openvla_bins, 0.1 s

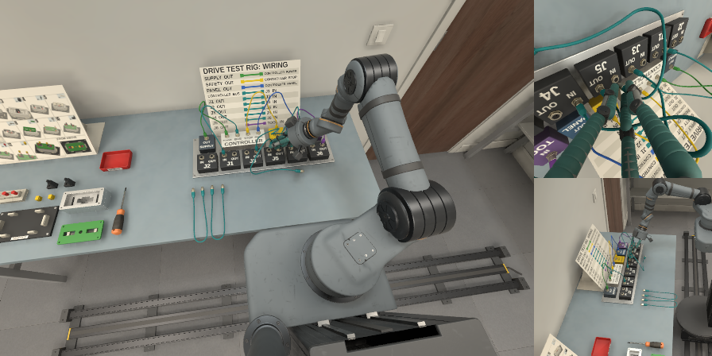R 31 -138 983, -59 14 80, -71 39 -59, 17. Base. Head -8 62. Camera 908, 0 -47 -88

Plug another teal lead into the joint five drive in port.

126 128 131 128 128 129 0 128 128 128 128 128
